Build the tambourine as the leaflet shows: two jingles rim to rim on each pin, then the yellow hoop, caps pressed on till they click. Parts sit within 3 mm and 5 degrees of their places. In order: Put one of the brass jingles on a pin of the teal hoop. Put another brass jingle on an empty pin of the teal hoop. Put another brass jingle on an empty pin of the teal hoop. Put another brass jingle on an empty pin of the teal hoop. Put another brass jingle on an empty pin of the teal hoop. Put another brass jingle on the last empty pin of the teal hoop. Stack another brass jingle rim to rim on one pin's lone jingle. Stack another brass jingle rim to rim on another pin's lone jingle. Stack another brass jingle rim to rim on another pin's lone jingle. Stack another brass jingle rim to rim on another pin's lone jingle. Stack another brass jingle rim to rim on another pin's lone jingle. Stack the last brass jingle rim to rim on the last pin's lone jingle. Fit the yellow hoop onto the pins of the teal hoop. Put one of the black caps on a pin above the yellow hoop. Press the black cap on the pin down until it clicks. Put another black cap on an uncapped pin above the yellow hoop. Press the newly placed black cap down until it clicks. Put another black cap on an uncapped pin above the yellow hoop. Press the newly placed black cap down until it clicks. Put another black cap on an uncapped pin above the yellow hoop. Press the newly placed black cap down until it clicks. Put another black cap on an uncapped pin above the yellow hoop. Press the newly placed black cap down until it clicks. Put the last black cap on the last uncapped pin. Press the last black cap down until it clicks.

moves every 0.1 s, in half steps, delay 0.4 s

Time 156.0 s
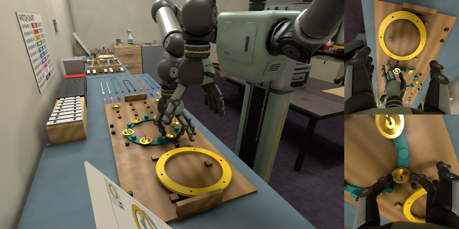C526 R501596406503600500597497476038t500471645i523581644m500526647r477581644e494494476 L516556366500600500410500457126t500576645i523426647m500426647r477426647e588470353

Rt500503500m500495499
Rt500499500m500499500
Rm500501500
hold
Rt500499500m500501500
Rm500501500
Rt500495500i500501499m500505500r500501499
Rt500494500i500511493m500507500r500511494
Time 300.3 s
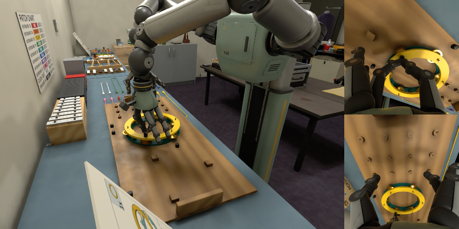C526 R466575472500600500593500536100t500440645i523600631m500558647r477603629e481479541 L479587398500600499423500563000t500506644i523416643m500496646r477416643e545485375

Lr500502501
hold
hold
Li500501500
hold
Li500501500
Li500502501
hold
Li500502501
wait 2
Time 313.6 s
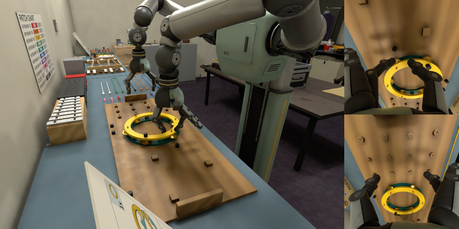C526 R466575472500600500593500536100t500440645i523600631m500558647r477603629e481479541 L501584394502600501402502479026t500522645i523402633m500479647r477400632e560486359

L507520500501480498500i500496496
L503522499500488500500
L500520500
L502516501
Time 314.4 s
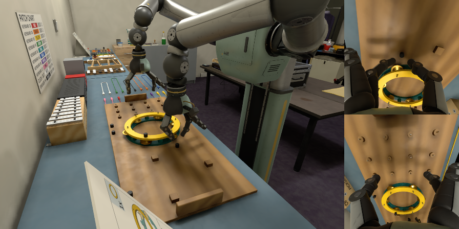C526 R466575472500600500593500536100t500440645i523600631m500558647r477603629e481479541 L506589393503600501414503449026t500522645i523402633m500479647r477400632e562491356

L502506501
L502504501i500496496
hold
Li500496496
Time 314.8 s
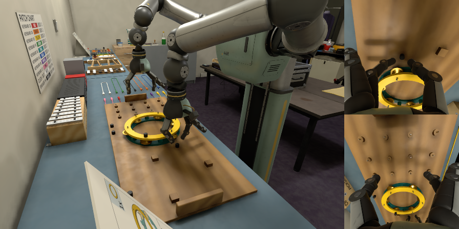C526 R466575472500600500593500536100t500440645i523600631m500558647r477603629e481479541 L507592394503600501414503449026t500522645i523402633m500479647r477400632e562492355

Li500496496
Li500496496
hold
hold
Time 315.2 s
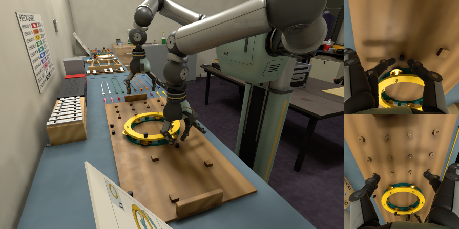C526 R466575472500600500593500536100t500440645i523600631m500558647r477603629e481479541 L507594394503600501414503449026t500522645i523402633m500479647r477400632e561493355

hold
Li500496496
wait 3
Li500496496
hold
hold
L503500502i500494494
L503502502
L502504501
L500508500i500496496
L502510501
L502510501
L503510499
L503508499
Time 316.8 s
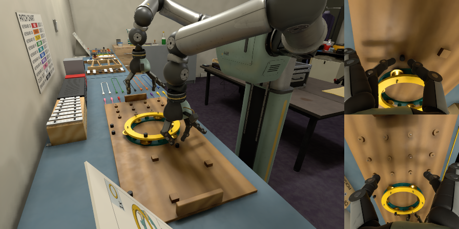C526 R466575472500600500593500536100t500440645i523600631m500558647r477603629e481479541 L507594394503600501414503449026t500522645i523401632m500479647r477400632e561494355

L503506499i500496496
L502504501
hold
hold
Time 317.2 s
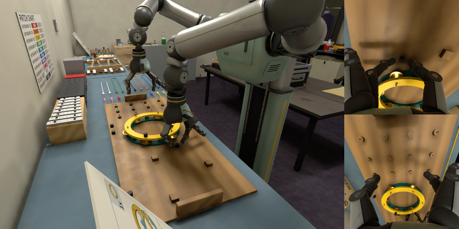C526 R466575472500600500593500536100t500440645i523600631m500558647r477603629e481479541 L507597394503600501414503449026t500522645i523402633m500479647r477400632e561495355

Li500496496
hold
hold
Lt500501500
Li500496496
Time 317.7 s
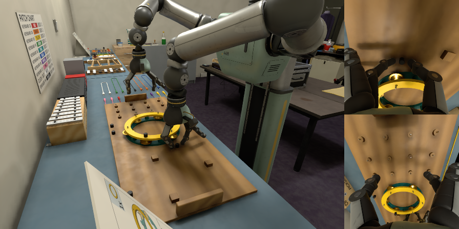C526 R466575472500600500593500536100t500440645i523600631m500558647r477603629e481479541 L507598394503600501414503449026t500523645i523402633m500479647r477400632e561496355

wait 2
Lt500497501i500495496m500504500r500497498
Lt500496500m500506500
Lt500495500
Lt500494500m500506500
Lt500495500m500506500
Lt500495500m500506500
Lt500495500m500506500
Lt500498499m500504498
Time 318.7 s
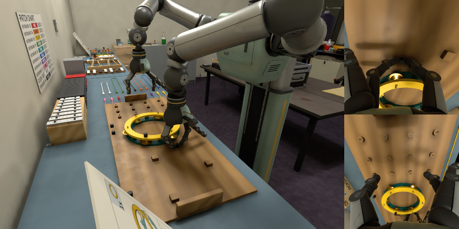C526 R466575472500600500593500536100t500440645i523600631m500558647r477603629e481479541 L507598394503600501414503449019t500520645i523399631m500483647r477398630e561496355

Lt500495498i500501501m500509496r500504503
Lt500494497i500505504m500511495r500506505
Lt500493497i500508507r500506505
Lt500492497r500506505
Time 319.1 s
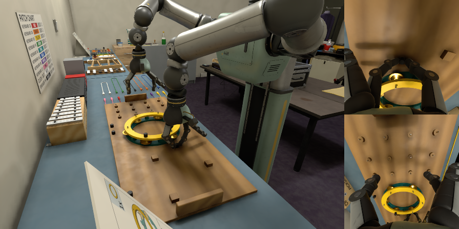C526 R466575472500600500593500536100t500440645i523600631m500558647r477603629e481479541 L507598394503600501414503449011t500516646i523398630m500488648r477398629e561496355

Lt500493498i500506505r500506505
Li500507505r500507505
Li500505503r500507504
L502496501r500507504
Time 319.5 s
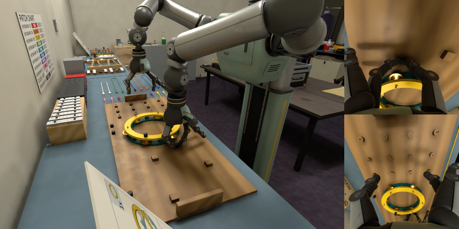C526 R466575472500600500593500536100t500440645i523600631m500558647r477603629e481479541 L507598394503600501414503449009t500516645i523404635m500489647r477403634e561496355

L502494501r500507504
L502490501r500507504
L503488499r500507504
L503490499
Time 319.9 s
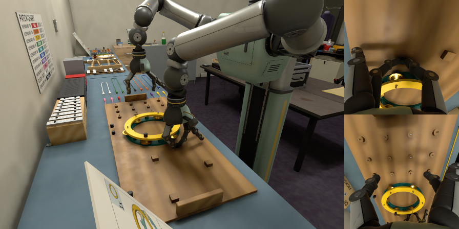C526 R466575472500600500593500536100t500440645i523600631m500558647r477603629e481479541 L507598394503600501414503449009t500515645i523413641m500489647r477411639e561496355

hold
hold
hold
hold
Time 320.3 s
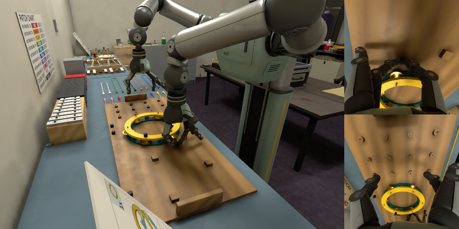C526 R466575472500600500593500536100t500440645i523600631m500558647r477603629e481479541 L507596394503600501414503449009t500515645i523416643m500489647r477418644e561495355

hold
L502492501
L502486501
L502476501
L502466501
L502458504500502500500
L500456507500504500500e502472508
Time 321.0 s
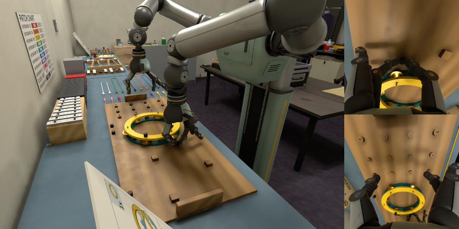C526 R466575472500600500593500536100t500440645i523600631m500558647r477603629e481479541 L507595394503600501414503449009t500515645i523416643m500489647r477420645e561494355

L494464520500504500500e489474517
L489476536500504500500e475474527
L485488545500504500500e468474534
L484496547500504500500e467484536
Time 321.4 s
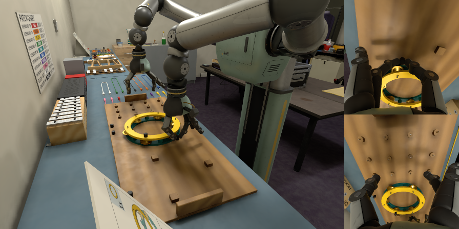C526 R466575472500600500593500536100t500440645i523600631m500558647r477603629e481479541 L507589394503600501414503449009t500515645i523416643m500489647r477420645e563491355

L486502541
L490506530500502500500
L497510515
L500510504
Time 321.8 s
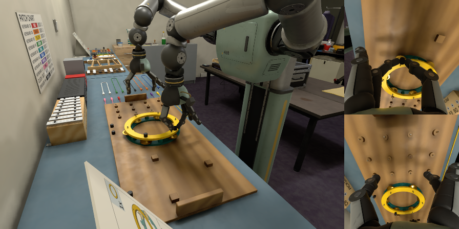C526 R466575472500600500593500536100t500440645i523600631m500558647r477603629e480479541 L504583400503600501412503452009t500515645i523416643m500489647r477420645e559485360

L502506501
hold
hold
L503498499
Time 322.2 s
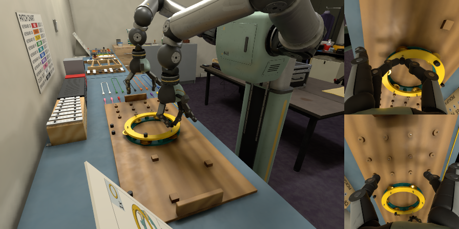C526 R466575472500600500593500536100t500440645i523600631m500558647r477603629e481479541 L502585407503600501412503453009t500515645i523416643m500489647r477420645e554485365

hold
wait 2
L502500501
L503502499
L503504499
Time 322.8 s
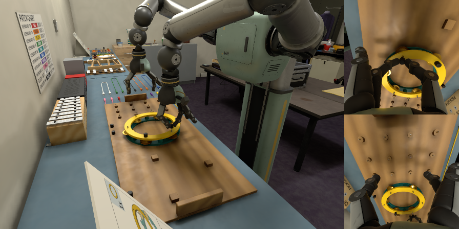C526 R466575472500600500593500536100t500440645i523600631m500558647r477603629e481479541 L502586407503600501412503453009t500515645i523416643m500489647r477420645e554485365

L503504499
L501502498
L501502498
hold
hold
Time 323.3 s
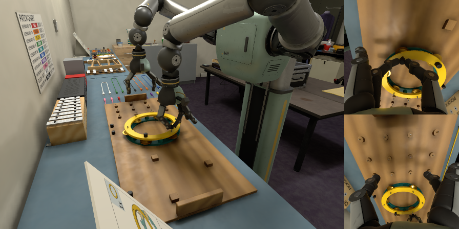C526 R466575472500600500593500536100t500440645i523600631m500558647r477603629e481479541 L502587407503600501412503453009t500515645i523416643m500489647r477420645e554486364

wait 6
L502500501
L501502503
L502504504
L503504502
L503504499
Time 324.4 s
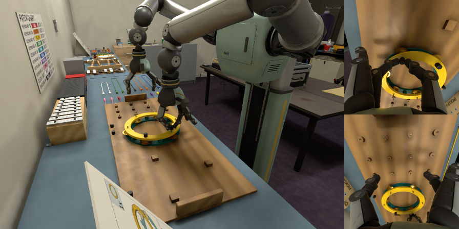C526 R466575472500600500593500536100t500440645i523600631m500558647r477603629e481479541 L502587407503600501412503453009t500515645i523416643m500489647r477420645e554486364

L503504499
L502504501
L502502501
L503502499
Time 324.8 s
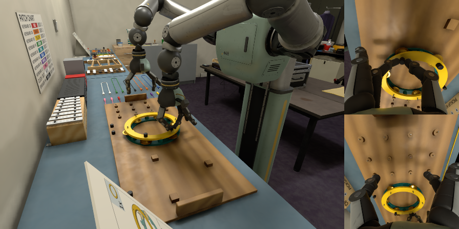C526 R466575472500600500593500536100t500440645i523600631m500558647r477603629e481479541 L502588407503600501412503453009t500515645i523416643m500489647r477420645e554487364

hold
hold
L502498501
hold
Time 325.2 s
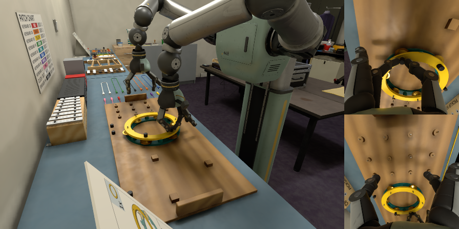C526 R466575472500600500593500536100t500440645i523600631m500558647r477603629e481479541 L502589407503600501412503453009t500515645i523416643m500489647r477420645e553487364

hold
hold
Lt500488495i500494496m500517492r500499499
Lt500481491i500493496m500527485r500498499
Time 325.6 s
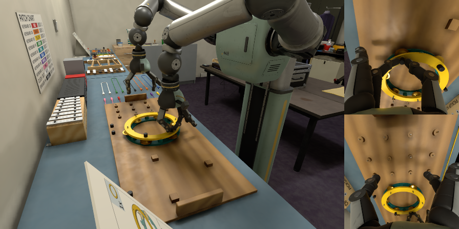C526 R466575472500600500593500536100t500440645i523600631m500558647r477603629e481479541 L502590407503600501412503453009t500515645i523416643m500489647r477420645e553488364

Lt500479490i500494496m500530483r500500499
Li500496497m500530483r500501500
Li500499499r500502501
L503500499i500503502r500502501
L503502499i500505503
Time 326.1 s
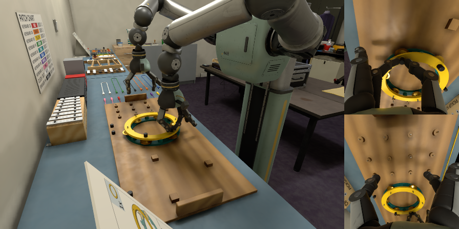C526 R466575472500600500593500536100t500440645i523600631m500558647r477603629e481479541 L502589407503600501412503453008t500515645i523414642m500489647r477420644e553488364

L502504501
L502504501i500502501
L503506499i500502501
L503506499
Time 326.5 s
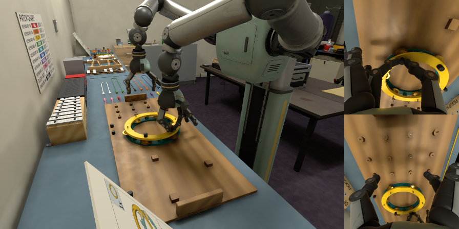C526 R466575472500600500593500536100t500440645i523600631m500558647r477603629e481479541 L502590407503600501412503453007t500514644i523411640m500489646r477421644e553488364

hold
hold
Li500502501m500531483
hold
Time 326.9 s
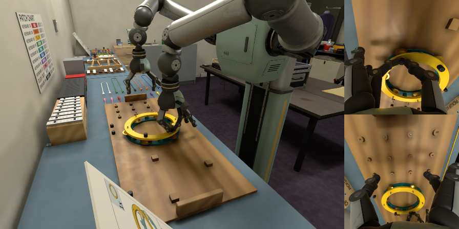C526 R466575472500600500593500536100t500440645i523600631m500558647r477603629e481479541 L502590407503600501412503453007t500514644i523415642m500489646r477422645e553488364

L503506502
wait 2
Lt500490496m500517493
Lt500501500m500501500
Lm500499500
Lt500501500
L503506499t500501500m500499500
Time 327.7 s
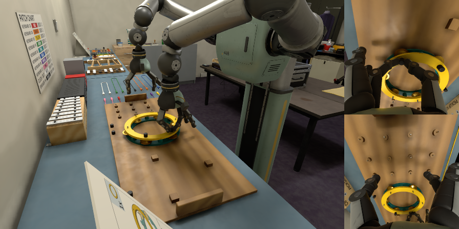C526 R466575472500600500593500536100t500440645i523600631m500558647r477603629e481479541 L502590407503600501412503453007t500513644i523418644m500489646r477422645e553488364

Lm500499500
Lt500506500i500499499m500495500r500498499
Lt500509501i500489493m500492500r500488494
Lt500511501i500485490m500491500r500486492
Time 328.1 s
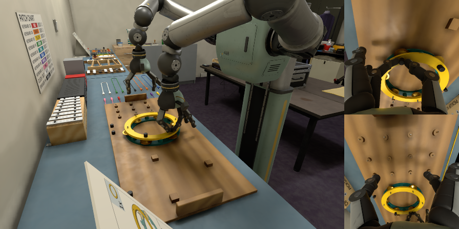C526 R466575472500600500593500536100t500440645i523600631m500558647r477603629e481479541 L501590407503600501412503453010t500515644i523418644m500487647r477422645e553488364

Lt500511502m500492500r500486492
Lt500511503i500489491m500494501r500487491
Lt500506503i500492493m500498501r500488491
Lt500499500i500495496m500507498r500492494
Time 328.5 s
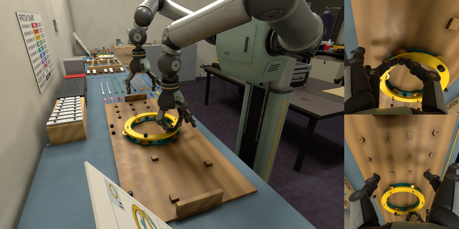C526 R466575472500600500593500536100t500440645i523600631m500558647r477603629e481479541 L502590407503600501412503453015t500517643i523413641m500484646r477416642e553488364

Lt500490497i500502502m500520493r500501501
Lt500482493m500530486r500506505
L504502500t500482493i500506505m500526487r500506505
L504498500t500488496i500506505m500517493r500506505
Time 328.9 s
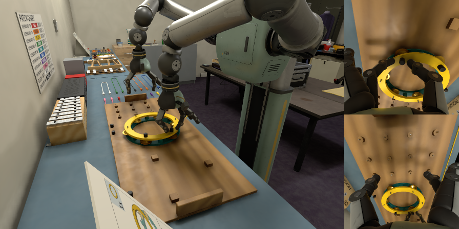C526 R466575472500600500593500536100t500440645i523600631m500558647r477603629e481479541 L502590407503600501412503453026t500521644i523400631m500477647r477401632e553488364

L504492500499500502500t500495499i500506505m500508498r500507505
L502484501t500501502i500507505m500498502
L502480501499500502500t500505503i500507504m500494503
L503480502498500503500t500504502i500501501m500494502r500499499
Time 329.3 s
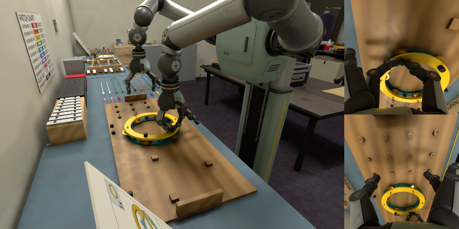C526 R466575472500600500593500536100t500440645i523600631m500558647r477603629e481479541 L502591407503600501412503453008t500515642i523403634m500489642r477404635e553488364

L504482500t500501501i500498498m500497501r500496497
L503486499t500502500i500487491m500496501r500490493
L501492498t500503500i500489491r500490492
Li500488490r500491492
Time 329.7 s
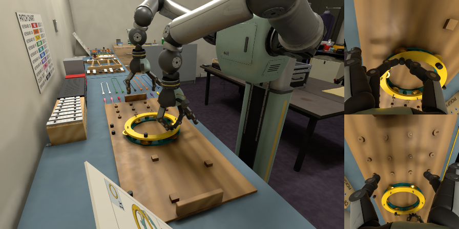C526 R466575472500600500593500536100t500440645i523600631m500558647r477603629e481479541 L502588407502600500411502453014t500517644i523411640m500486645r477410639e554487364

Li500493494
Lt500501500
hold
hold
